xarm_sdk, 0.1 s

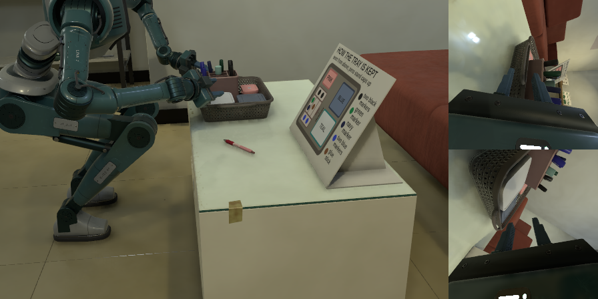R 433 -174 529, 63 75 -21, -40 55 73, 38. L 434 193 477, 81 -51 -30, 0 -51 86, 38. Base. Camera 328 -1795 988, 7 92 -38, 100 -9 -4
right.set_servo_cartesian([433.4, -174.3, 528.5, 106.1, 40.2, 150.6])
right.set_gripper_position(291)
left.set_servo_cartesian([433.6, 192.6, 477.1, 109.4, -24.5, 49.6])
left.set_gripper_position(290)
base.move(0.0, 0.0, 0.0)

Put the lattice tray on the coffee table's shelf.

right.set_servo_cartesian([435.3, -182.4, 519.6, 106.7, 33.9, 143.7])
left.set_servo_cartesian([433.7, 192.6, 477.3, 109.4, -24.5, 49.6])
base.move(0.0, -0.1, 0.0)
